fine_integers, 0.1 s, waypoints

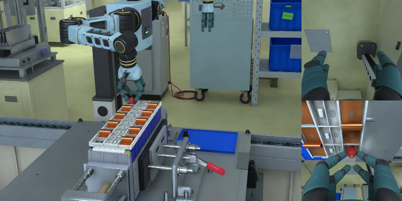R 201 -557 229, -1 26 -97, -100 -2 0, 22, tips 18 -19 131, 19 20 131, -19 12 131, -19 -10 131. L 370 342 337, 0 0 -100, 0 -100 0, 112, tips 19 66 131, 19 -66 131, -19 -66 131, -19 66 131. Base. Camera 666 -2009 734, -25 91 -33, 97 25 -3
20147,-55734,22893,-21037,20638,2782,2223,1849,-1893,13086,1857,1950,13114,-1857,1168,13069,-1857,-994,13074,36994,34196,33741,31412,13,-27,11170,1856,6611,13104,1857,-6616,13100,-1857,-6616,13100,-1857,6613,13101,0,0,0

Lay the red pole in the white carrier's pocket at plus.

20203,-55693,23241,-20960,20756,2653,3223,1849,-2293,13086,1857,2350,13114,-1857,2268,13069,-1857,-2294,13074,37053,34213,33723,31411,17,-12,11170,1856,6611,13104,1857,-6616,13100,-1857,-6616,13100,-1857,6614,13101,1,-7,9
